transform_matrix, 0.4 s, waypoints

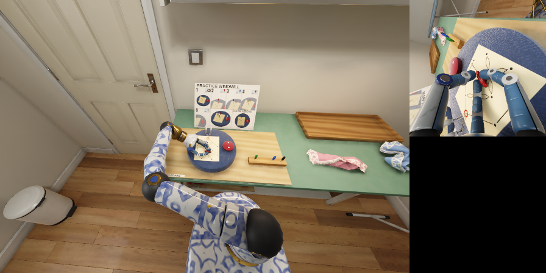R 462 134 878, -18 -83 -53, 12 52 -85, 10, tips 0 -12 144, 12 5 144, -12 6 145. Base. Head 0 50. Camera 17 151 1539, 64 0 -77, 0 -100 0
matrix: -0.976 0.115 -0.184 0.462 0.217 0.517 -0.828 0.134 0.000 -0.848 -0.530 0.878; gripper: 0.010; thumb: 0.000 -0.012 0.144; index: 0.012 0.005 0.144; middle: -0.012 0.006 0.145
base: 0.000 0.000 0.000
head: -0.001 0.878

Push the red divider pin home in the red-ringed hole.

matrix: -0.976 0.115 -0.184 0.462 0.217 0.517 -0.828 0.134 0.000 -0.848 -0.529 0.885; gripper: 0.000; thumb: 0.000 -0.013 0.144; index: 0.010 0.005 0.143; middle: -0.009 0.005 0.143
head: -0.004 0.879
